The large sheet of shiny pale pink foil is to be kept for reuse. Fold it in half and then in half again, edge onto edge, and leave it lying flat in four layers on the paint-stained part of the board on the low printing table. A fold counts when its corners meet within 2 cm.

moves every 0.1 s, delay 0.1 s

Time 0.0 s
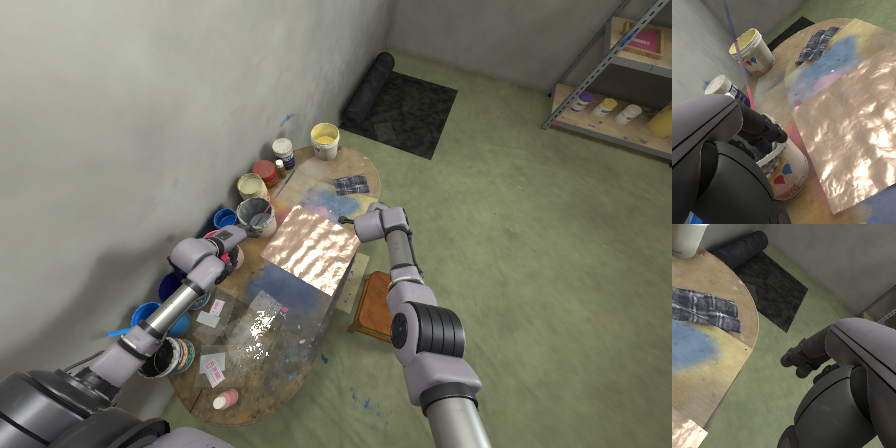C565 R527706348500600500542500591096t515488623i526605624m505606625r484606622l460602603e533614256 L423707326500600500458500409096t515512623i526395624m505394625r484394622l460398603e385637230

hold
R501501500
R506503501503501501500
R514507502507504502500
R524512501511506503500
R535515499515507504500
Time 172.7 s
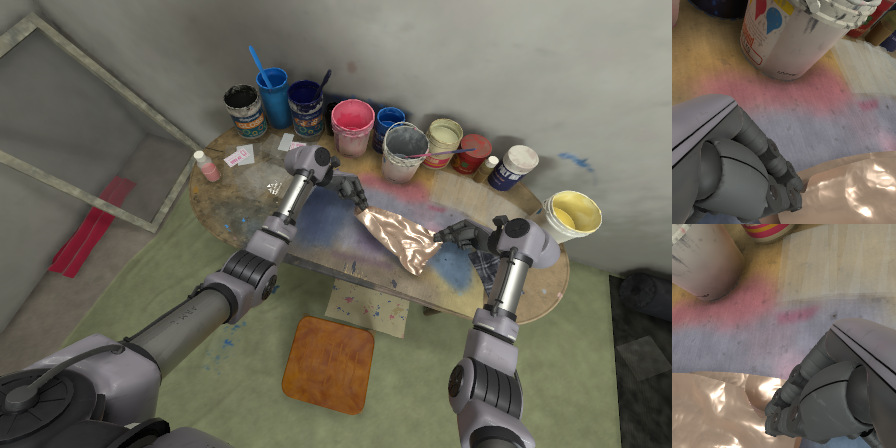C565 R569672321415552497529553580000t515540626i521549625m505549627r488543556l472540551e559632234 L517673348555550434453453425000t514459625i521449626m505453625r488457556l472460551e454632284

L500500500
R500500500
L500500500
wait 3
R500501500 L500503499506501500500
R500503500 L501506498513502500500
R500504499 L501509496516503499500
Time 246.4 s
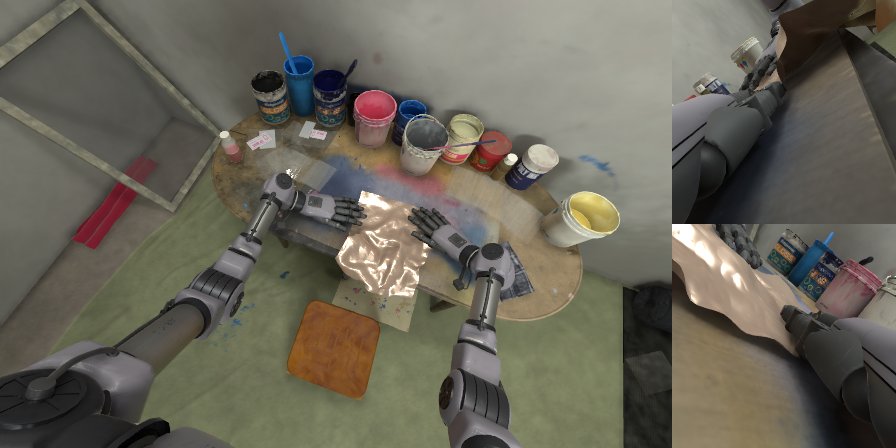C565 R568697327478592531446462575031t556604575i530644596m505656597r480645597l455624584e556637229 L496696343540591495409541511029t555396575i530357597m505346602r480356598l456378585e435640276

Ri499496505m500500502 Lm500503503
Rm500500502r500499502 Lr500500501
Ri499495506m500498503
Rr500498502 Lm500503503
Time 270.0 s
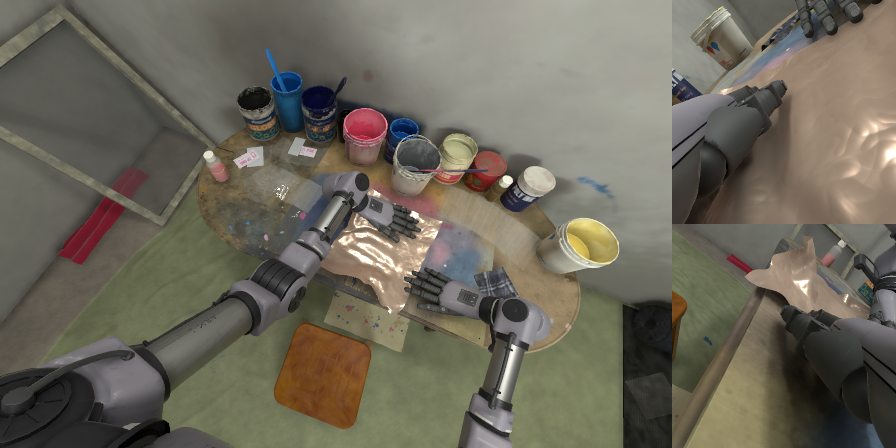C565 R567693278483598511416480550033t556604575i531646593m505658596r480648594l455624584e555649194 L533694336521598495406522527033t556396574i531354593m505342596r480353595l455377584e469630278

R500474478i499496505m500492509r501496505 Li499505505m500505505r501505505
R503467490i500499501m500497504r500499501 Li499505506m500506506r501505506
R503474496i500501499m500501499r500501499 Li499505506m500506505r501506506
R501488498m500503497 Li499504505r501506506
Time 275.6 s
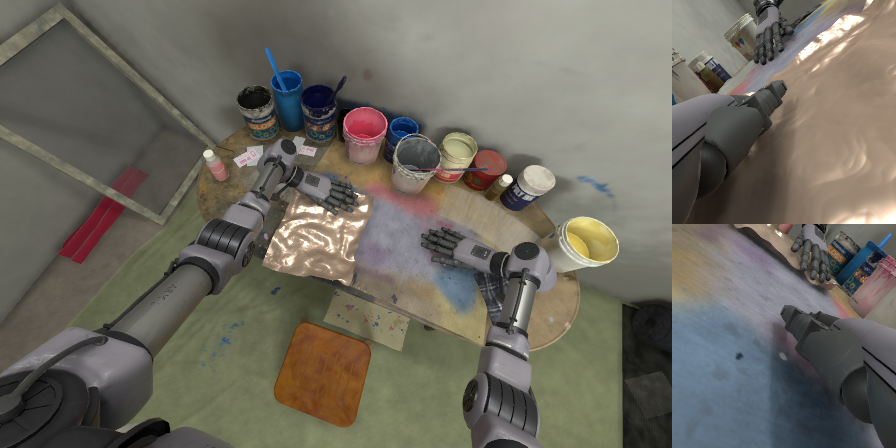C565 R581693310484598513421479558031t556604575i530644596m505656599r480646597l455624584e565634227 L488692357528596493407529525024t556396574i530361602m505352608r480355597l455377584e442623296

Ri500497503m500492509 L498474483499500498500i501495494m500495496
L502484487m500486488
Ri500497504 L500493493m500486487
R499506497 Lm500491491
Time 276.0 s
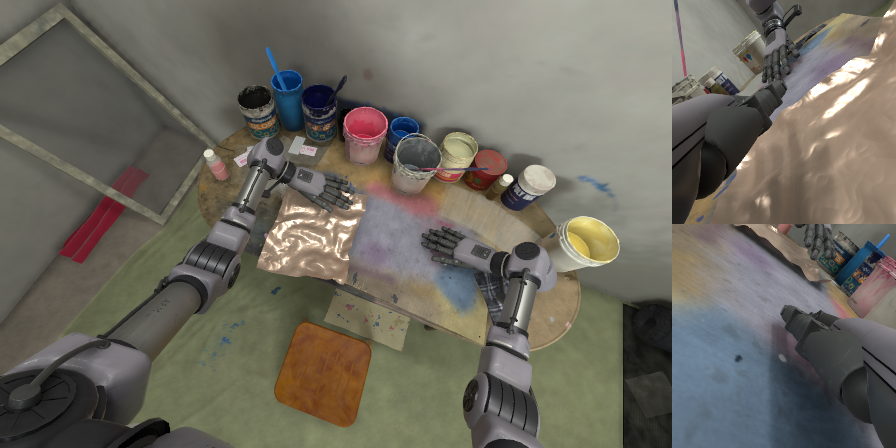C565 R581693310484598513422479559031t556604575i530644596m505655600r480645597l455624584e565634227 L486681353530595493408531524023t556396574i530360601m505357612r480355597l455377584e434632288

Rm500491509 Lm500495495
hold
Rm500490510
Ri500497503 L498500500
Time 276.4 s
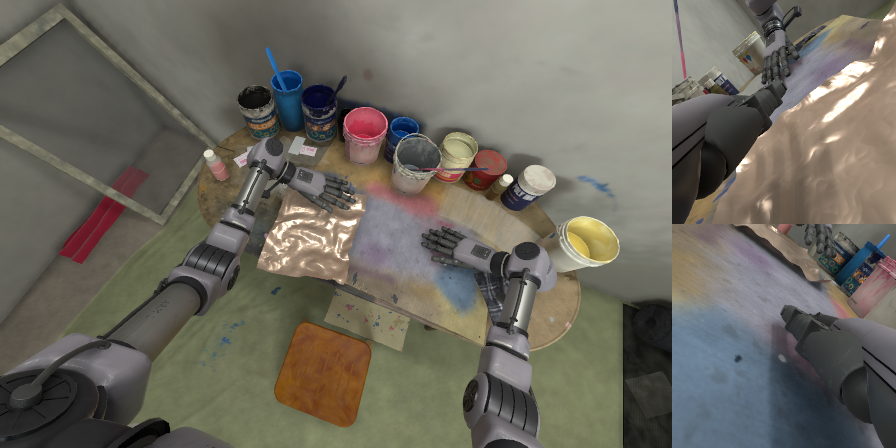C565 R581693310484598513422479559030t556604575i530644597m505655600r480645597l455624584e565634227 L486681352530595492408531524028t556396574i530360601m505347602r480355597l455377584e434632288

Rr500498502 L498500501
Rm500490511
Rr500498502 L499501499
Ri500497503m500489511r500497502
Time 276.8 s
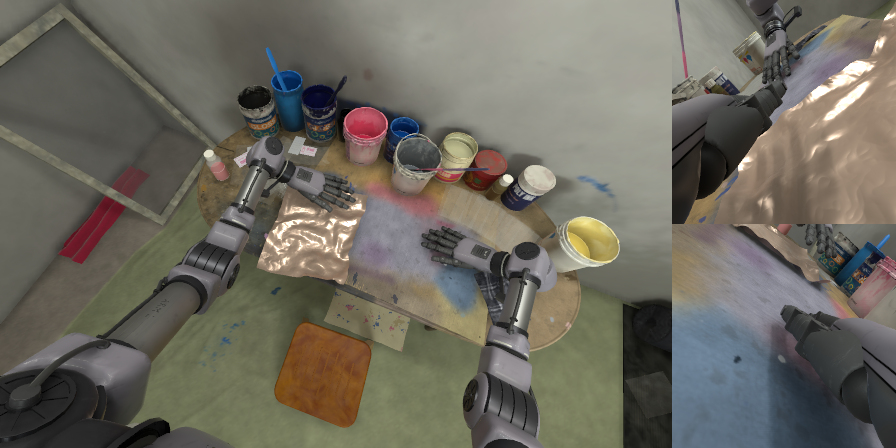C565 R581693310484598513422479559030t556604575i530643597m505655600r480645598l455624584e565634227 L486681353530595492408531524028t556396574i530360601m505347602r480355597l455377584e434631288

Rm500489511
R499502496m500488512 L492502497500500499500
R500492495497500498500r500499501 L478506493499499497500
R500483495498500499500 L464509489499498496500
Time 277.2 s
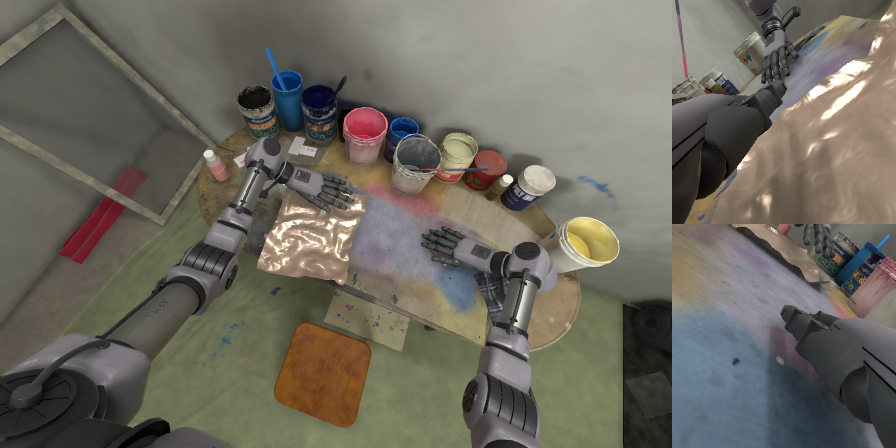C565 R581692310484598513422479559028t556604575i530641599m505652603r480642599l455624584e565635227 L484682352531595492408531524028t556396574i530360601m505347602r480355597l455377584e433632288

R500476495499500500500i500501499r500502499 L458512487499497495500
R500473495501500502500i500502498m500503498r500501500 L466519490499498495500
R500471494503501504500i500503497m500508492r500501499 L482530496499499496500
R497472489504503507500m500508492 L497534499
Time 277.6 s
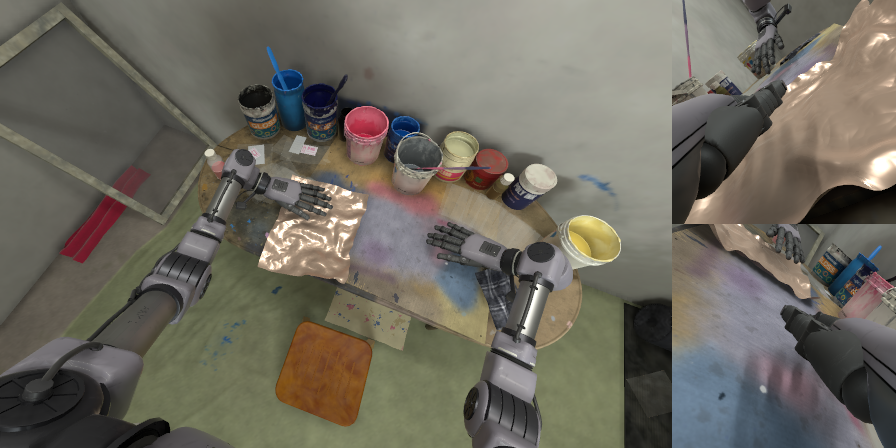C565 R581682308482597514422477559025t556604575i530642598m505646610r480644598l455624584e566636224 L469688348537593492410538521028t556396574i530360601m505347602r480355597l455377584e420634284

R490477481505506511500i500501499m500506493 L505526499
R482482474507508514500 L508515497
R477485471507508515500 L512508496500501501500i500501500
R476487471507508516500 L518505495i500501500
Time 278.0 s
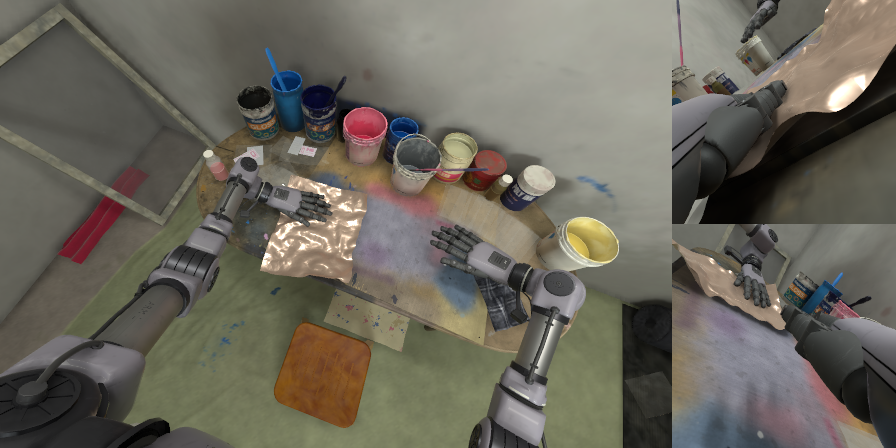C565 R575672300469592525433461563029t556604575i530643597m505653602r480644597l455624584e567642209 L471697348539592491411540521030t556396574i530356597m505346601r480355597l455377584e424632286

R480490473508509516500 L522504495i500501500
R483493474508509516500 L524504495500501502500i500500499
R481494473508509516500 L525504495i500501500m500502502r500501501
R479494473508509516500 L525503496i500500499
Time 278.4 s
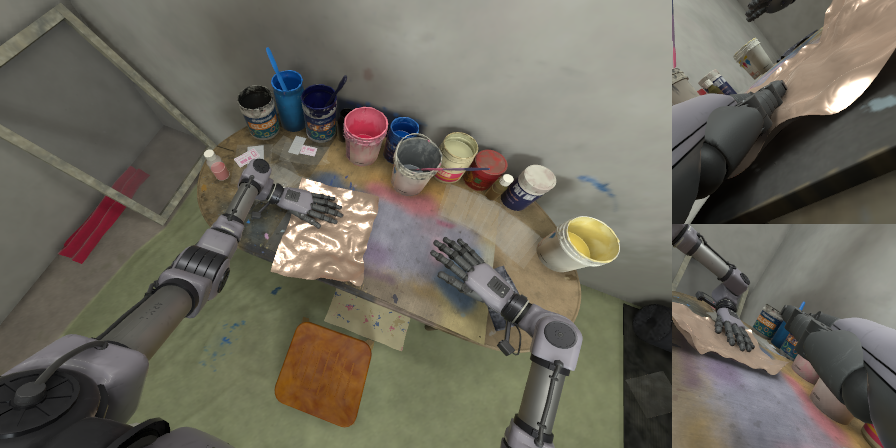C565 R566667290454580539451441565029t556604575i530643597m505653602r480644597l455624584e567646187 L480697346540591490412541522030t556396574i530356596m505345601r480354596l455377584e429633287

R478495473508509515500 L525503495501501503500i500501500
R478496472508509515500 L527503494i500499497m500503503r500501502
R478497472508509516500 L529503494500501502500i500498496r500502502
R478500472508509516500 L533503494500501502500i500498495
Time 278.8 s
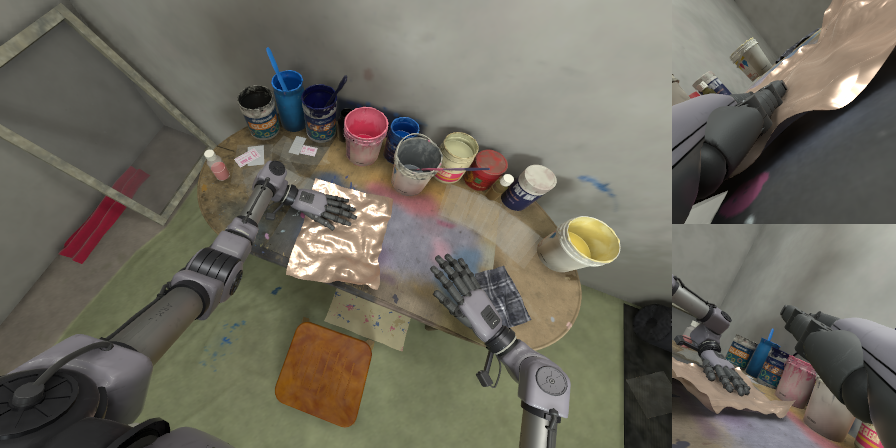C565 R556664279445564554474426562029t556604575i530643597m505653602r480644597l455624584e565645167 L491697345540591490412541523030t556396574i530356596m505346601r480354597l455377584e436633286

R478504473508509516500 L535503495501502503500i500497494
R478507473508509515500 L537503494i501496493m500503504r500502503
R478507474507509515500 L537503494500501502500i501497493r500503504
R479506475507508515500 L535502494500501502500i500499499m500504505
